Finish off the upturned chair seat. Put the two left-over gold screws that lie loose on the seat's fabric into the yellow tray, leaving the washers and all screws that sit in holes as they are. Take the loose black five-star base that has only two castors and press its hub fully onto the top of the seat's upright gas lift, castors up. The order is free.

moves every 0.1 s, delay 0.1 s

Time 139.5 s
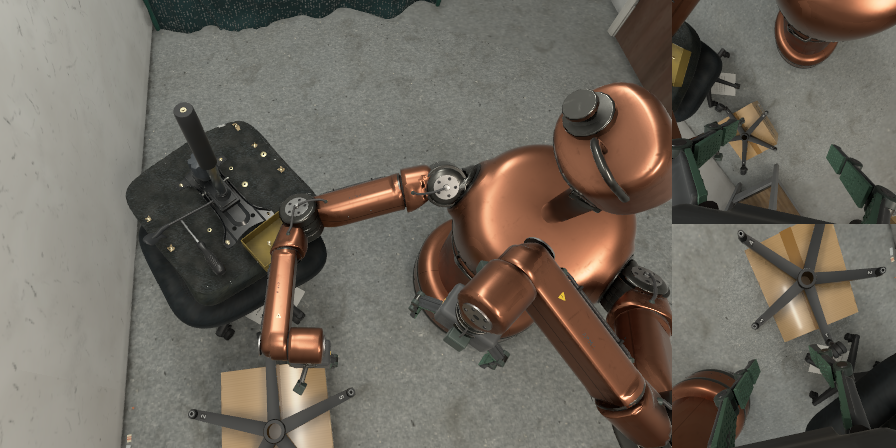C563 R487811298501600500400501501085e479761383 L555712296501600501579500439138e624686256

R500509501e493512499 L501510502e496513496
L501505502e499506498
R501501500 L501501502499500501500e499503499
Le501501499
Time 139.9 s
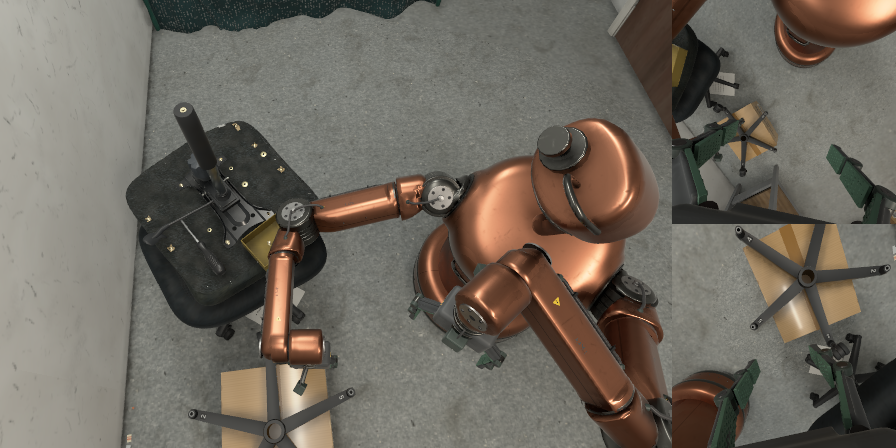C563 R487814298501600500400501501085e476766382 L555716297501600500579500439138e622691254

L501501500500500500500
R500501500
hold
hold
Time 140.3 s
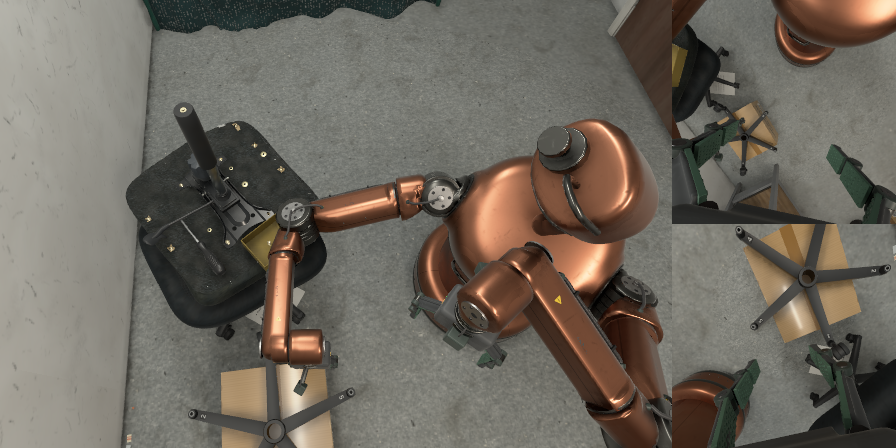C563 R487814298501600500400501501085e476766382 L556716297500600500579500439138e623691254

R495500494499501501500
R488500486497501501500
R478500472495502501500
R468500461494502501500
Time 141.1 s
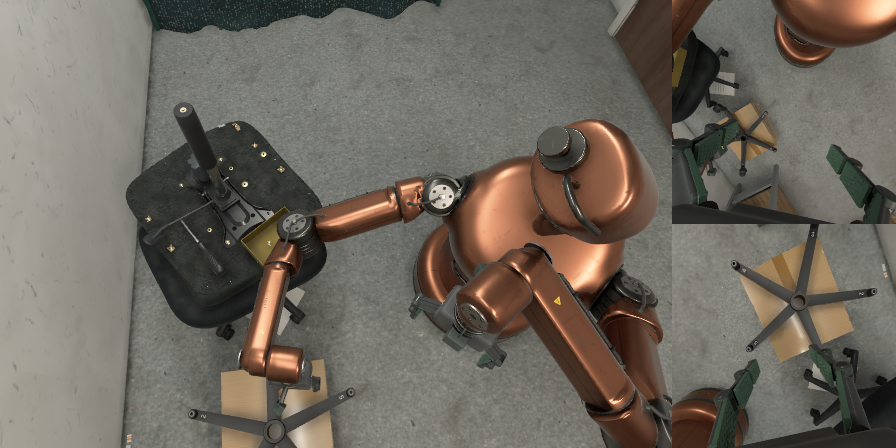C563 R473815282500600492400501505085e478765372 L556716297500600500579500439138e622691254

R460524451489504503500
R464535456488504503500
R472549467487505503500
R480559477487505503500
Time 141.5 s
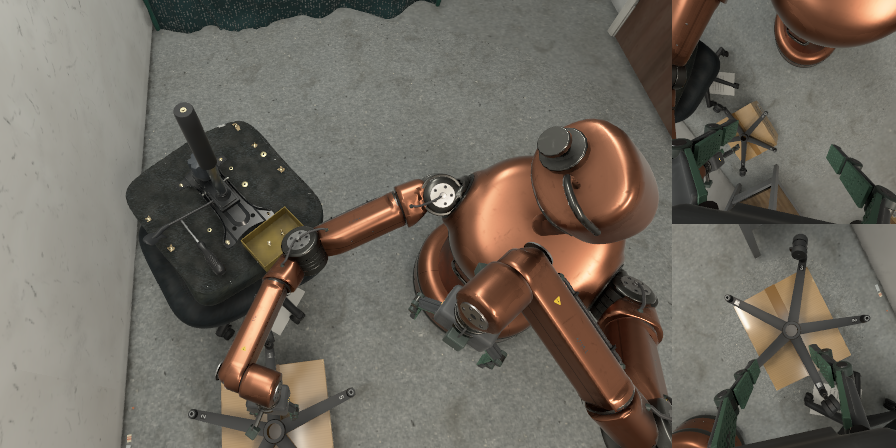C563 R461820267499599483400500508085e482767361 L556716297500600500579500439138e622691254

R488566486488505503500
R492569490488504503500
R495571495489504502500
R497571498489504502500
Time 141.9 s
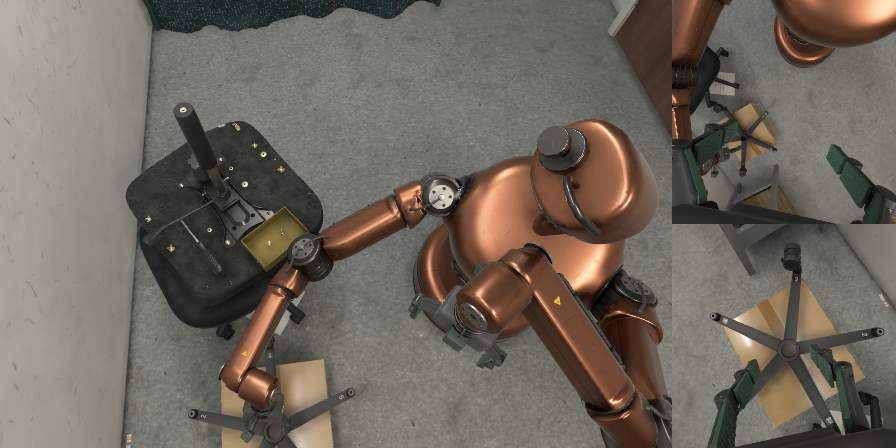C563 R454842259495595469401500514085e485778362 L556716297500600500579500439138e622691254

R498564499491503502500
R500554497493502502500
R500540497
R502530498
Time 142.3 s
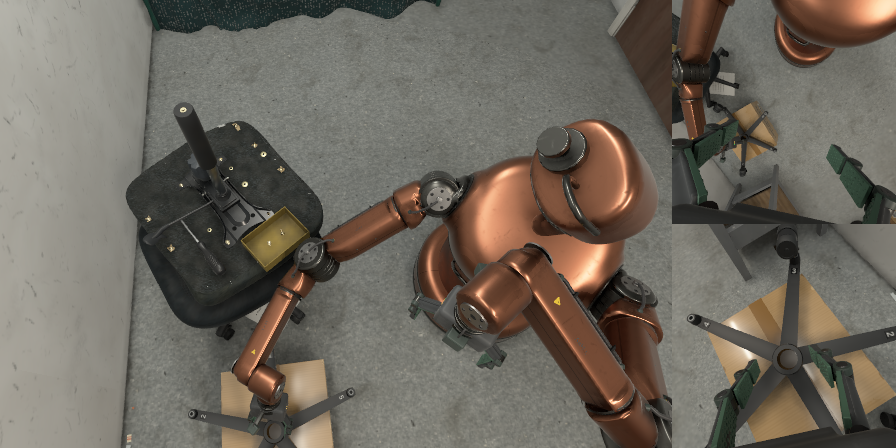C563 R453864257493591460401500517085e489789364 L556716297500600500579500439138e623691254

R501518500499501500500
hold
hold
hold
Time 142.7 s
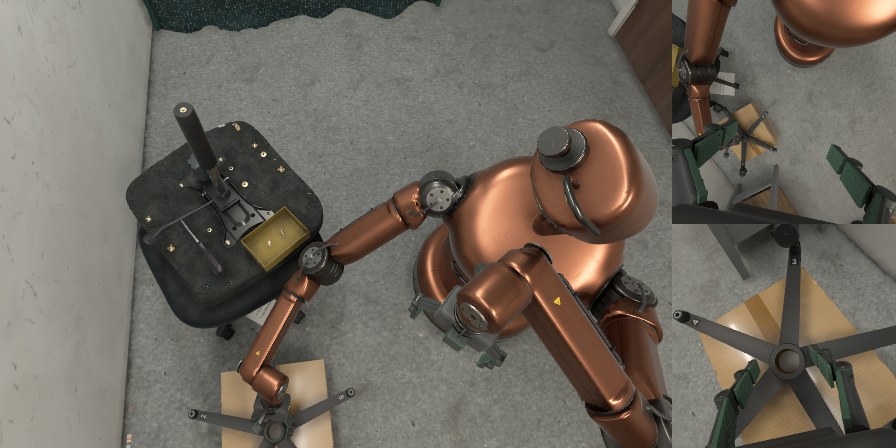C563 R454872257492591458402500518085e491793363 L556716297500600500579500439138e622691254

R500507500
R500514500
R499520500
R498522500500499500500
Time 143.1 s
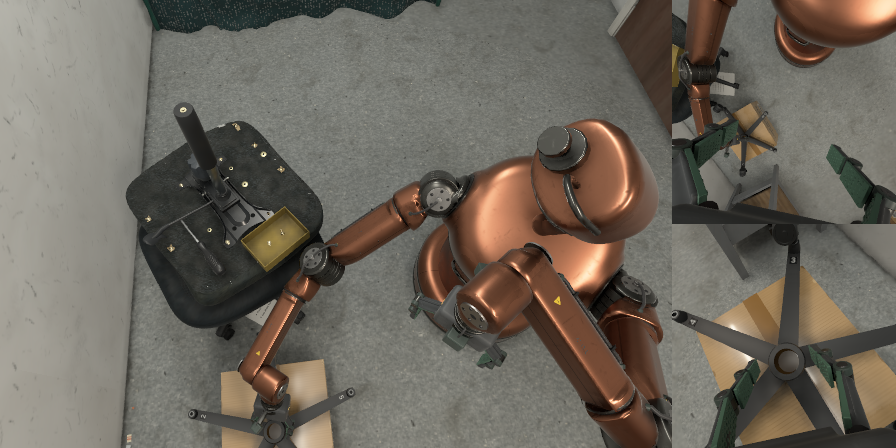C563 R453874257492590458402500518085e492794362 L556716297500600500579500439138e622691254

R497519501
R498515501
hold
hold
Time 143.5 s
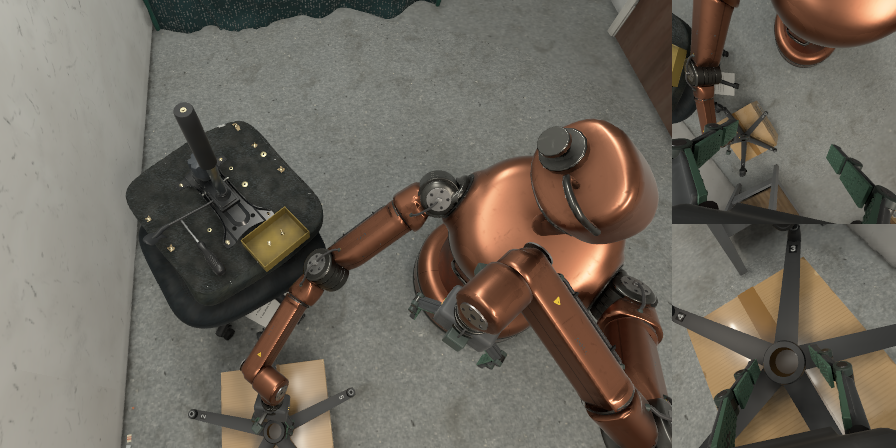C563 R453881257493591458402500517085e495796359 L556716297500600500579500439138e622691254

hold
R500501500500500500460
R500501500500500500460
R501501500500500500490
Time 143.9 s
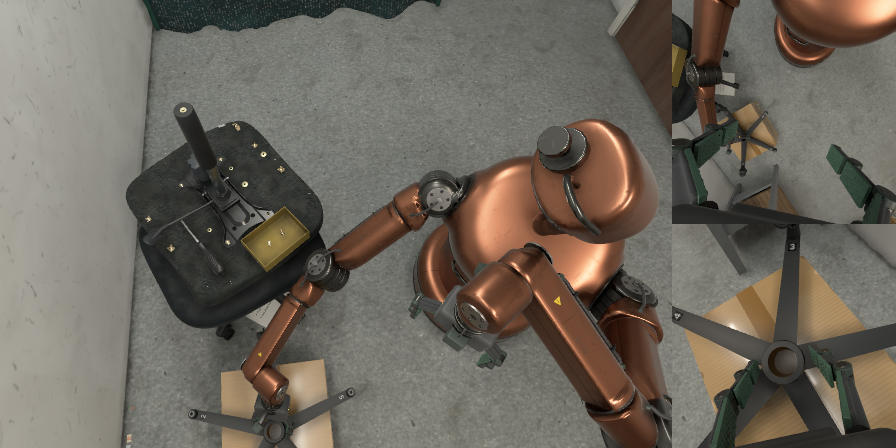C563 R452881257492590458402500517085e495796359 L556716297500600500579500439138e622691254

R501501500500500500490
R500502500500500500490
R500502500500500500460
R499502500500500500490
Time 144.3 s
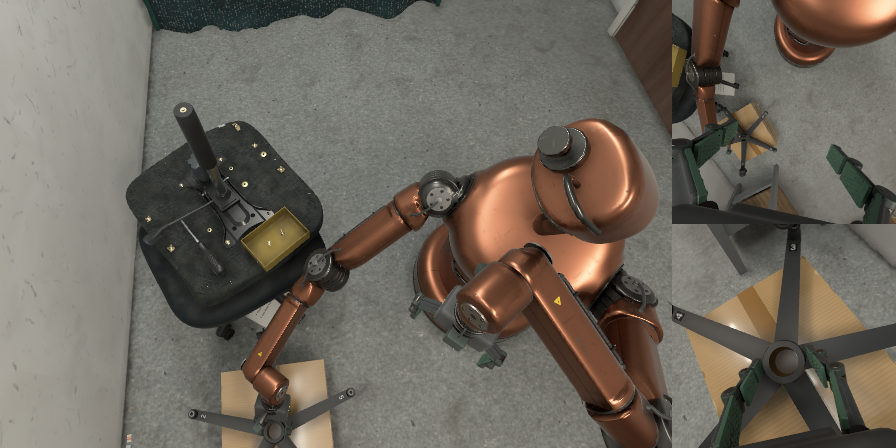C563 R453881257493590458401500517072e495796359 L556716297500600500579500439138e622691254

R498502501500501500490
R498502501500501500490
R498502501500500500490
hold
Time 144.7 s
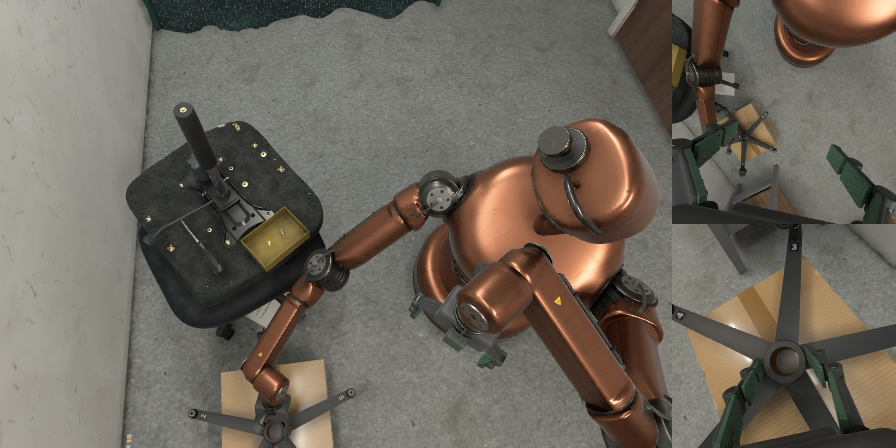C563 R453881257492591458402500518071e495796359 L556716297500600500579500439138e623691254

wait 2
R498499501
R498494501
R498486501
R499478500e494495507
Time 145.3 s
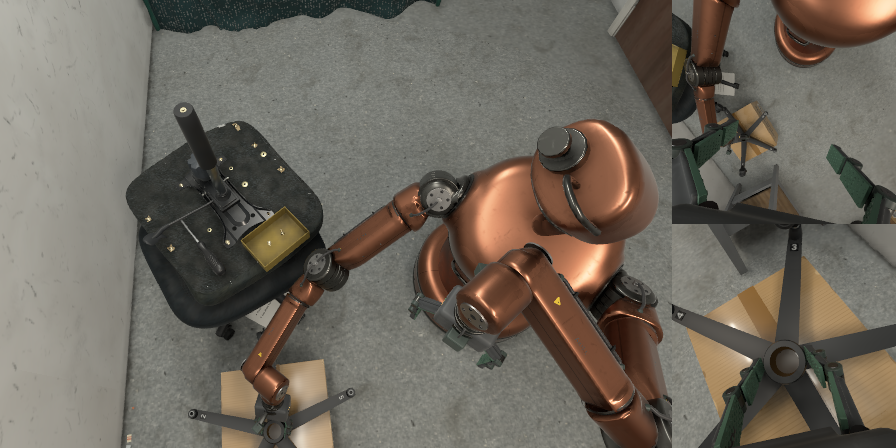C563 R453881257493591458401500517070e495796360 L556716297500600500579500439138e622691254

R498474499500501500500e493494507
R499472496e494493505
R500475498
hold
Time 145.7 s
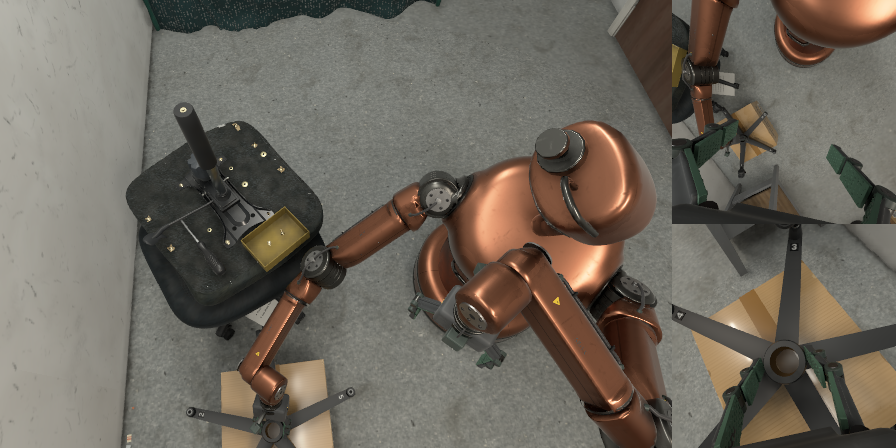C563 R453876257493591459402500518070e493795361 L556716297500600500579500439138e622691254

hold
hold
hold
L501499501
hold
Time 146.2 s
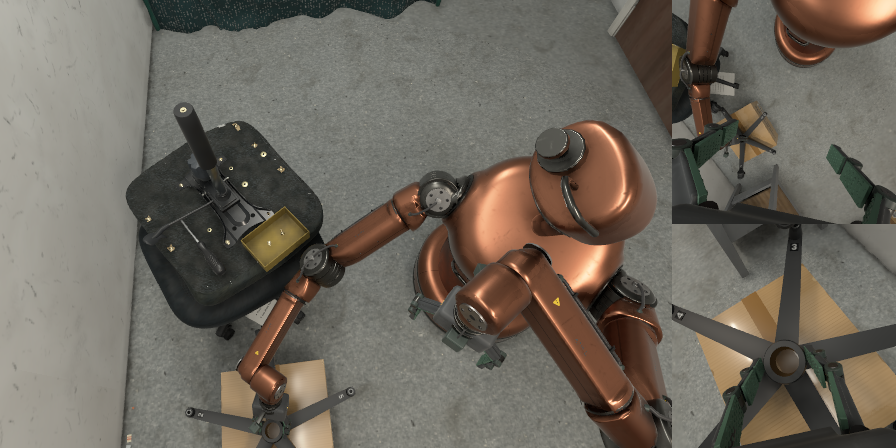C563 R453874257493591459402501518070e492794362 L556716297501600500579500439138e623691254

R500493500
R500492500
hold
R500493500
hold
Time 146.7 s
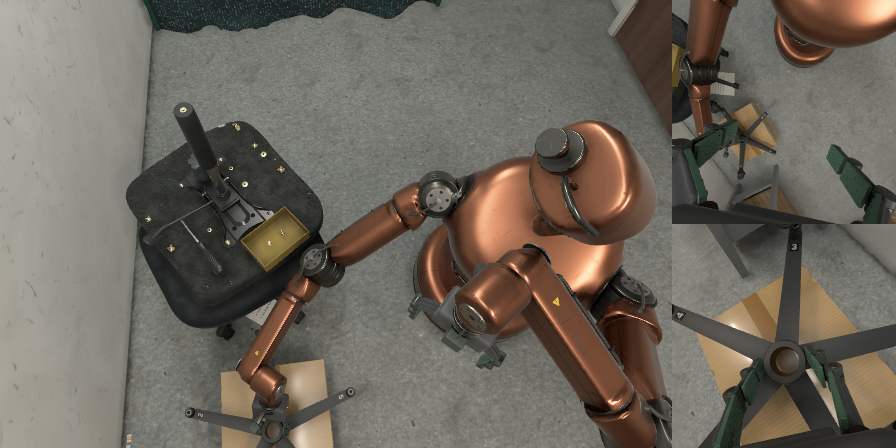C563 R453874257493591459402501518070e492794362 L555716297501600500579500439138e622691254

hold
hold
hold
R501489500
R502483500
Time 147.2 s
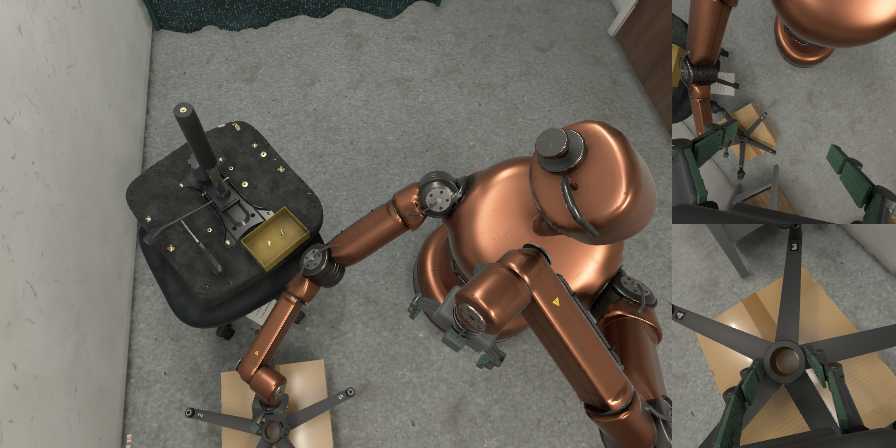C563 R452874257493591459402501518070e492794362 L555716297501600500579500439138e622691254

R504471499
R507459498
R511446499499499501500
R514437501
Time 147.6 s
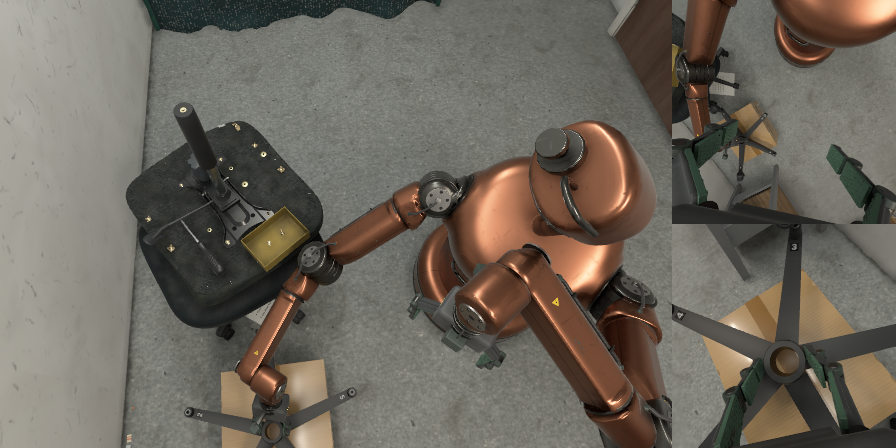C563 R453869257493591459402500518070e490792364 L555716297501600500579500439138e622691254

R517431503
R518428505
R520426509
R521425514e486476519
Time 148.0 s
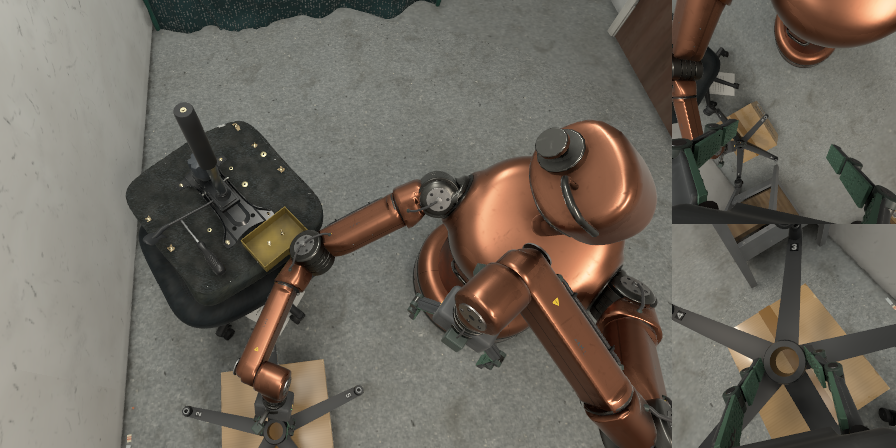C563 R458848257492591459402500518070e485784369 L555716297501600500579500439138e622691254

R523426520e486477522
R525429525e487477524
R529433528e487475525
R532435530e489474525
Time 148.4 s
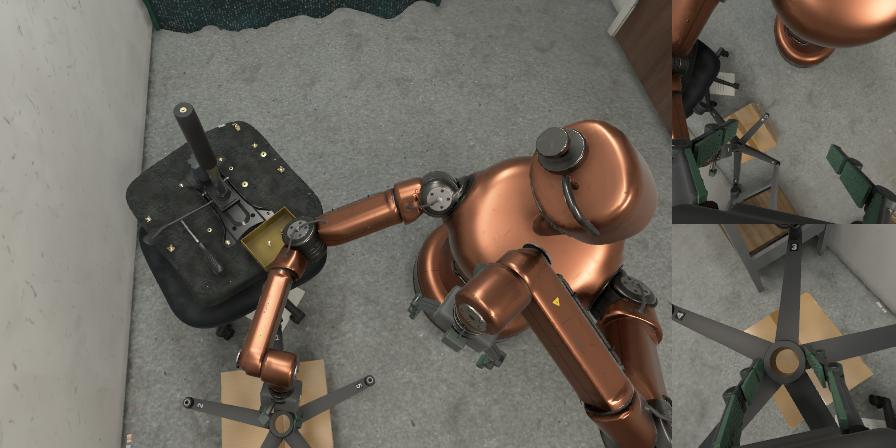C563 R465828262492591459402500518070e480776376 L555716297501600500579500439138e622691254

R535437533e490474525
R534440536e491475526
R534446540e492476528
R533451541e494476528
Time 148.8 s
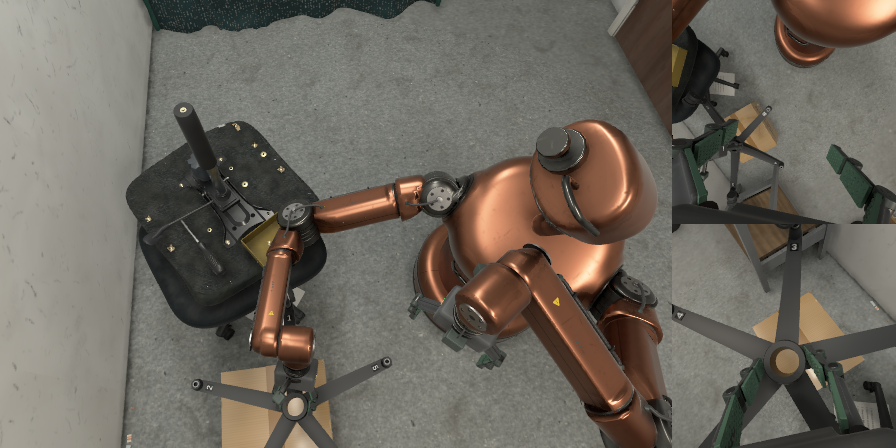C563 R477805273492590458402500518070e476768385 L555716297501600500579500439138e622691254

R530457538e495478527
R526462533e497480520
R519472524e498485514
R513479516e499490508
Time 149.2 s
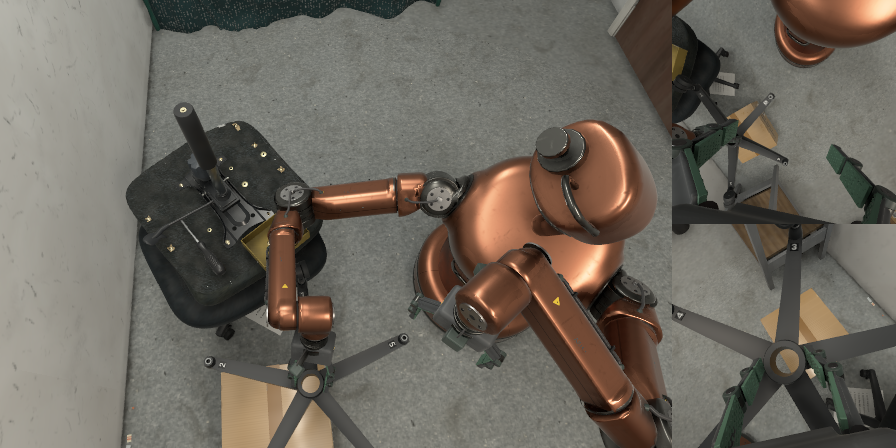C563 R487792286492590458402500518070e475761393 L556716297500600500579500439138e622691254

R507486509e500494503
Re500496502
hold
hold
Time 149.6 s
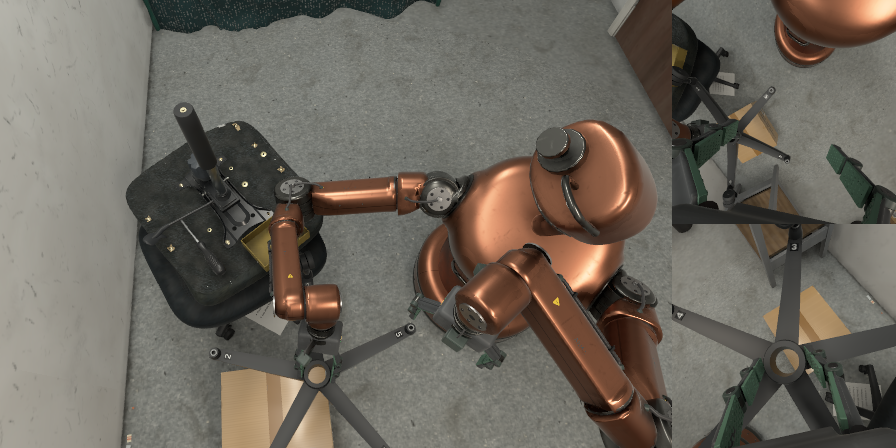C563 R490788290493591458401500517070e474759396 L555716297500600500579500439138e622691254

R501494501
hold
R502494501
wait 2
R502494502
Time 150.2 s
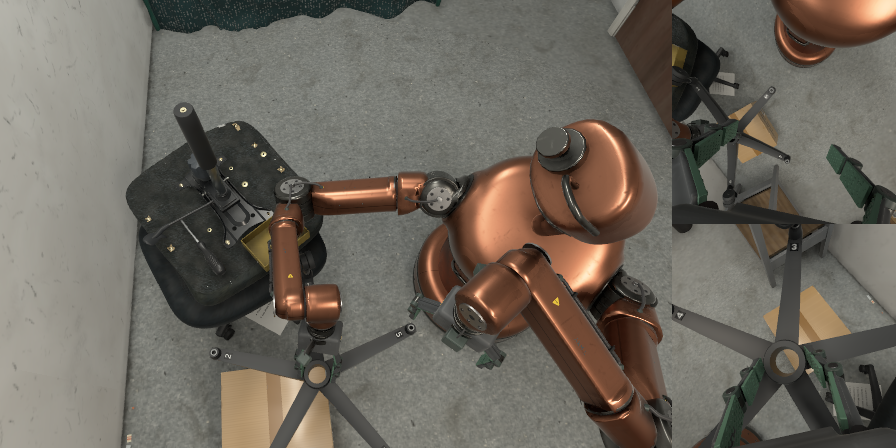C563 R490788290493591458402500517070e474759396 L555716297501600500579500439138e622691254

hold
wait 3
R502490502 L502497501
R502485503e501489502 L502493502e502494503
R503480503e502483503 L503487503499500501500e504488505
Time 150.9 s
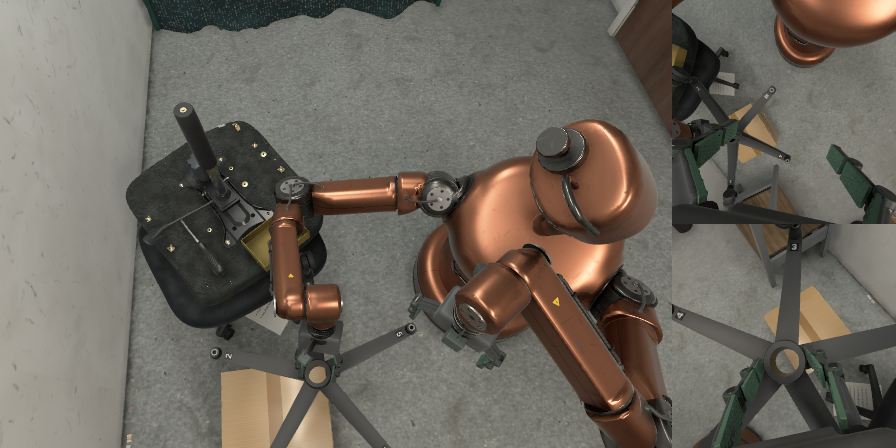C563 R490788290493591458402500517070e474759396 L555716297501600500579500439138e622691254

R502475503499500502500e504478504 L503482503e505483507
R502472503e506475503 L503478503e506479508
R502470502e507472503 L502475501e507476510
R501466502e507470503 L502471502e507472512
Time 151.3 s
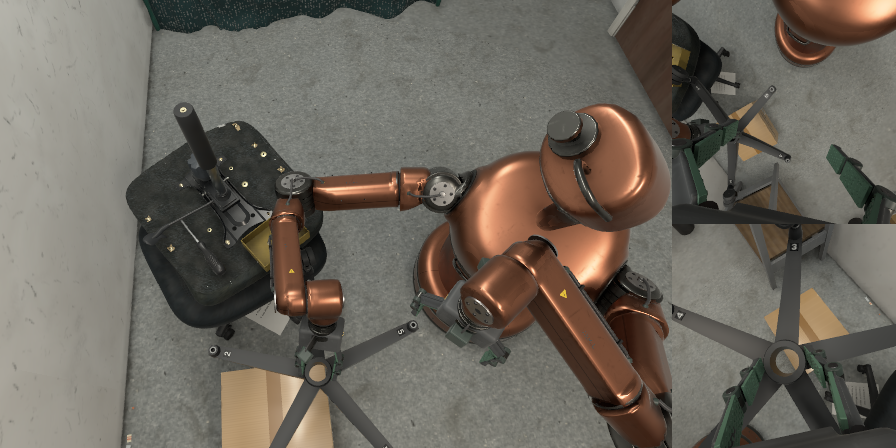C563 R491782290492590458402499517070e475753397 L556711298500600500579500439138e624686256

R502461502e507468502 L503466502e507471513
R501461502e507468502 L502467501e506472513
R502466501499501501500e507470503 L502471501e506474511
R501469501e508471504 L502474501e506475510
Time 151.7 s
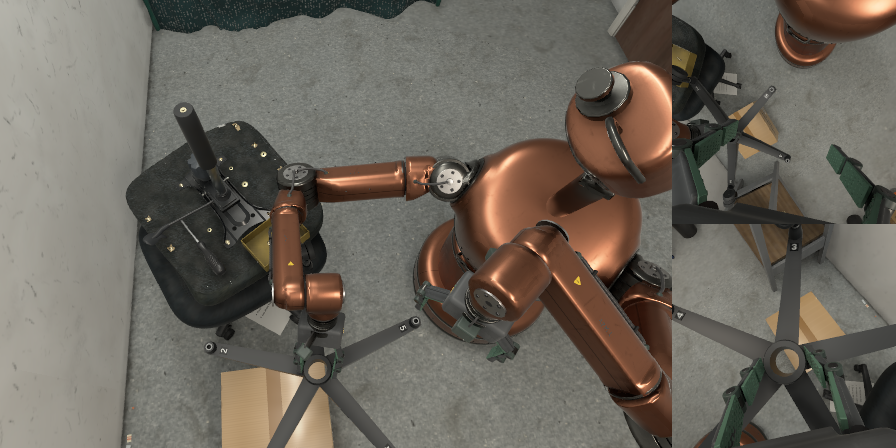C563 R491772291492591458401499517070e478743397 L556701298500600500579500439138e626676261

R501468502e508470504 L502474501e507473511
R501467502499500501500e508469503 L502472501e507472512
R502466502e508470503 L502472502e506473511
R502467501e508469503 L502472501e506473511
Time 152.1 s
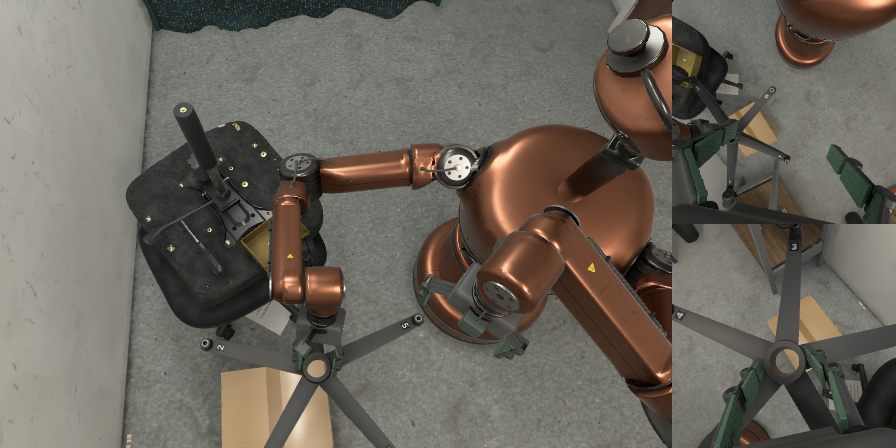C563 R491763291492590458402500518070e481734398 L556692298500600500579500439138e628667264

R501469501e508469503 L501473501e506473510
R501467502e508468503 L501472501e506473511
R502468502e508469503 L501473501e506473511
R501466502e508468502 L501471500e505473511
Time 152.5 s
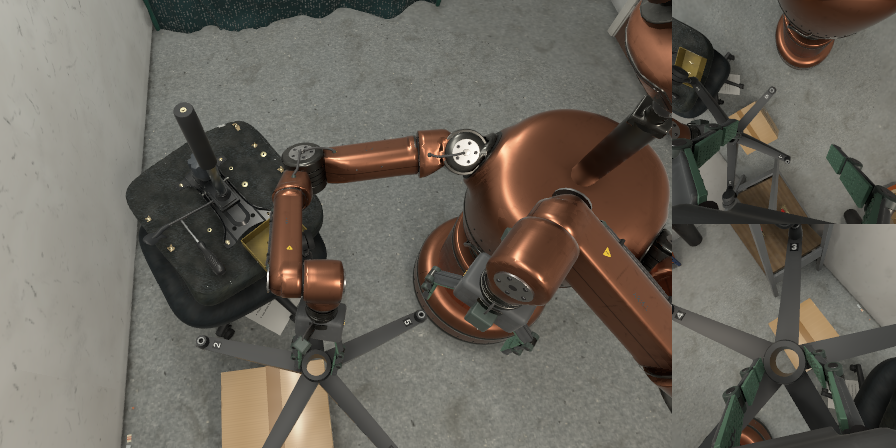C563 R491755291492590458402500518070e483724399 L556684298500600500579500439138e630658268

R501468502e508468502 L502472501e505473511
R501467501e508469502 L502472501e505473510
R502467501e508468502 L502473501e505472510
R501466501e508467502 L501471500e505471511
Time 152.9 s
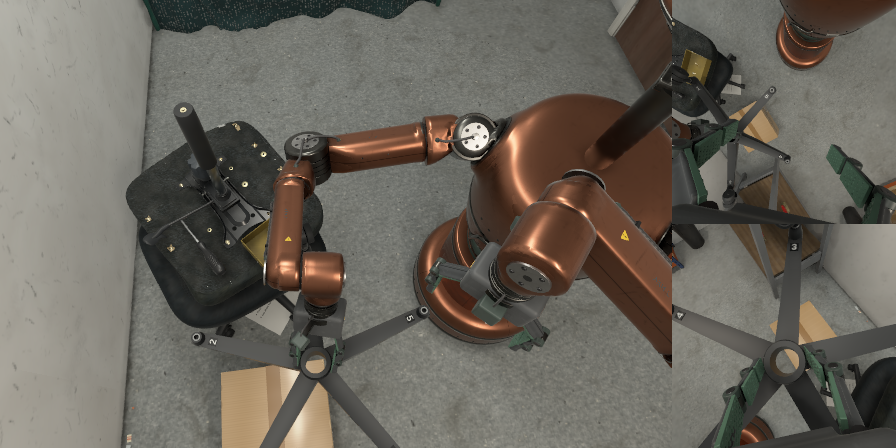C563 R491745291492590458402500518070e486714400 L556674298500600500579500439138e631649272

R501465502e508466502 L501470500e505471512
R501466502e507467501 L502471501e504472511
R501468501e507469501 L502473501e504474510
R501470501e507470501 L501474501e503475509
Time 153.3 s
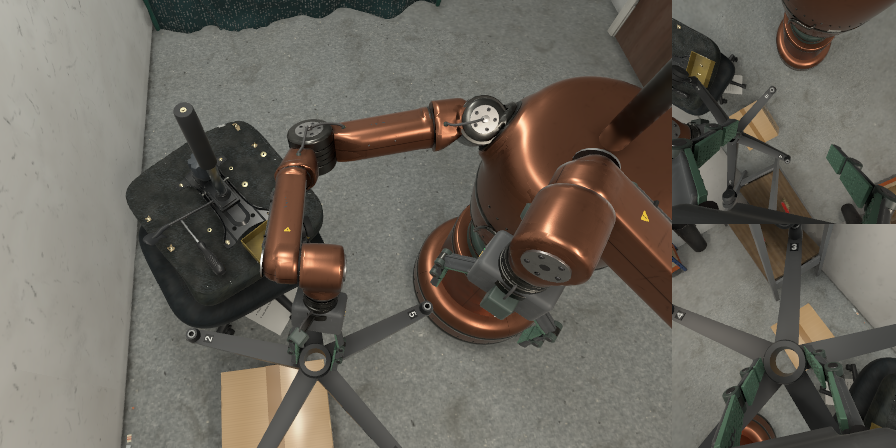C563 R491735291492590458402500518070e489704400 L556664298500600500579500439138e633639276

R501469501e507469501 L501473500e503473509
R501466502e507467501 L501470500e503471511
R502466502e507467501 L502472501e504472510
R501468502e507468501 L502474501e503473509
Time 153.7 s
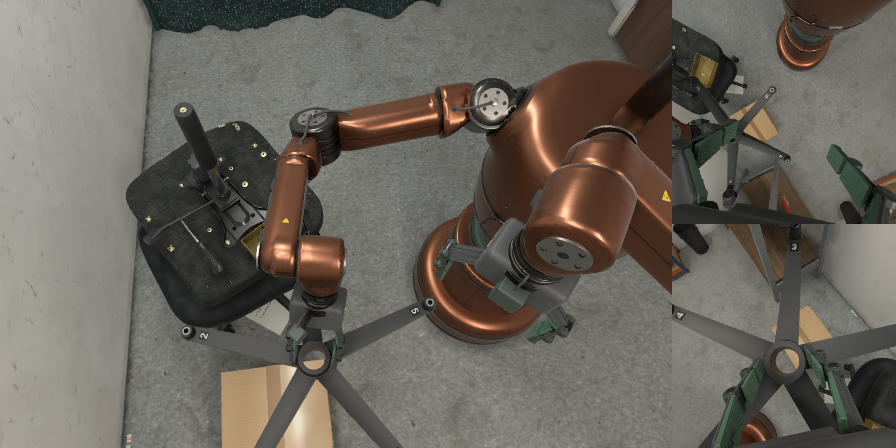C563 R491728290492590458402500518070e491694401 L556657298500600500579500439138e634631279

R501468501e507468501 L501474500e503473509
R501468501e507467500 L501472500e502472510
R502466501500500501500e506467500 L501471500e502473510
R502468501e506469500 L502473500e502474509
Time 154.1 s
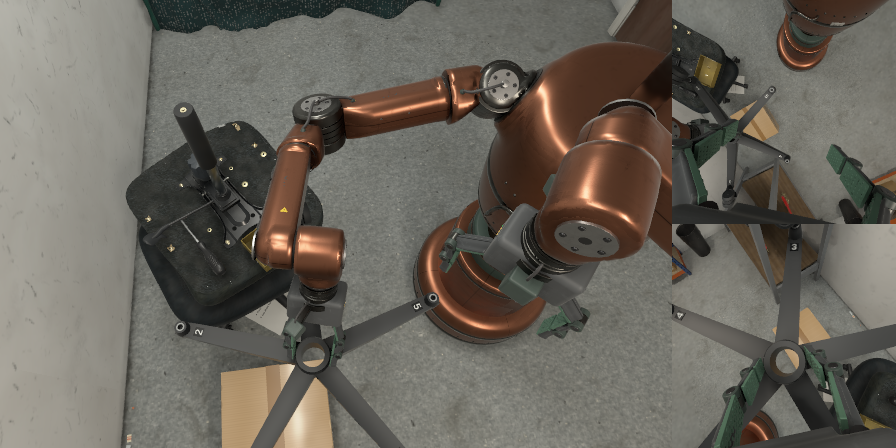C563 R490718290492590458402500518070e494684401 L556647298500600500579500439138e635621282

R501470501e505470501 L501475500e502475508
R501471501e505471501 L501476501e501476507
R501470502e505470502 L501475501500500500500e501476508
R502471502e505471501 L501475501e501476507
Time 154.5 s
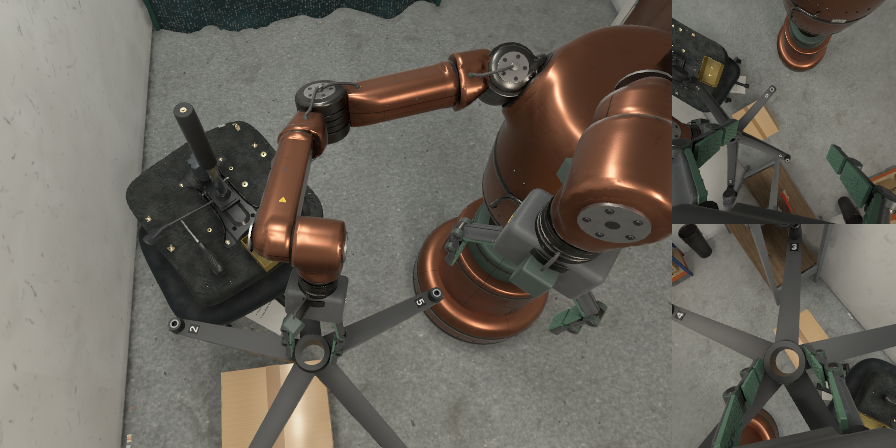C563 R491709290492591458402499518070e496675401 L556638297500600500579500439138e635613285

R502473501e505471501 L501478500e502476505
R501478501e505475501 L501482500e502479503
R501482501e503482501 L501487500e502485502
R501488502500500500500e502489500 Le501491502
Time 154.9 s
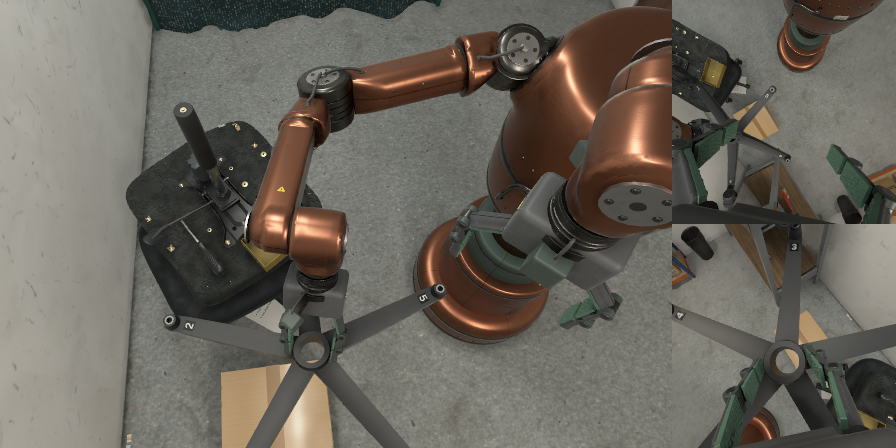C563 R491703290492590458402499518070e497666402 L556631297500600500579500439138e635605287

Re500494500 L501496500
hold
L502497501
hold
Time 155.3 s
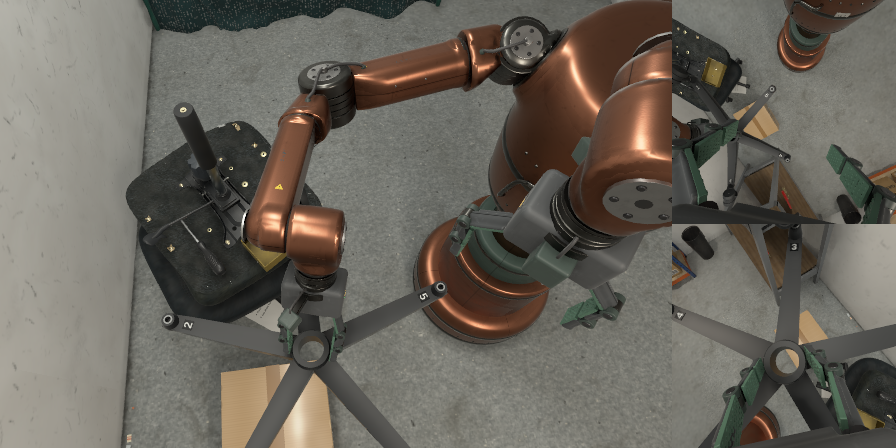C563 R490701290493591459402500517070e498664401 L555630297500600500579500439138e636603288

hold
hold
R500492504
R497489509500501501500
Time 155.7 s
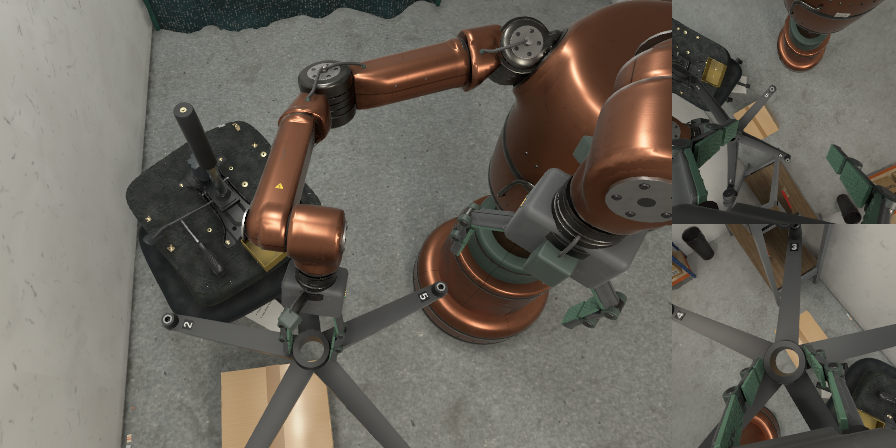C563 R490701290492591458402500518070e498664402 L555629297500600500579500439138e636603288

R493484517500502501500
R487479525500503501500
R481473535499504500500
R477467544499504500500
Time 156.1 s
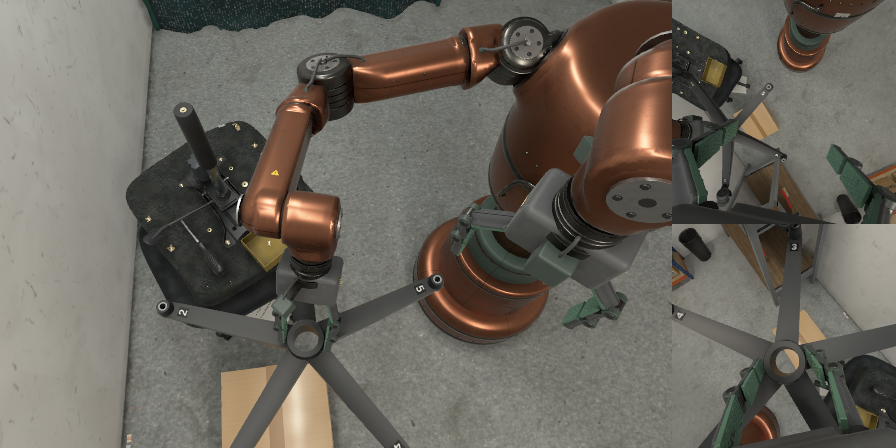C563 R487697295491591459402500520070e497662405 L555629297500600500579500439138e636603288

R474464550500505501500
R473463553500506501500
R472463554500506501500
R470463554500506501500
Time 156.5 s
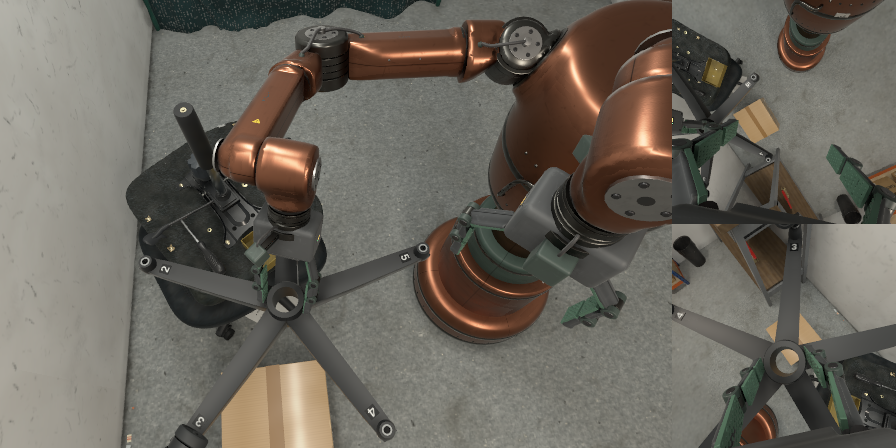C563 R478688312489591459403500525070e495657418 L555629297500600500579500439138e636603288

R469463555500506501500
R470466556500506501500
R471472557500506501500
R473478559500506501500
